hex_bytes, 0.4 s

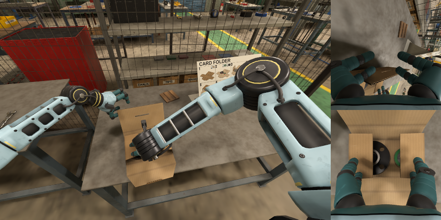R -76 515 301, -13 87 48, 97 0 26, 112, tips 19 -66 131, 19 66 131, -19 66 131, -19 -66 131. L -194 437 475, 51 69 51, 55 -72 42, 41, tips 19 29 113, 19 -29 113, -19 -30 114, -19 29 113. Base. Camera 583, 0 70 71, 100 0 0

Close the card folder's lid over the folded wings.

8008008008008008000008008008008008008008008008008008008004FD70B6BB8617FF7BEA1880080080080080080080080E7F6800800800800800800
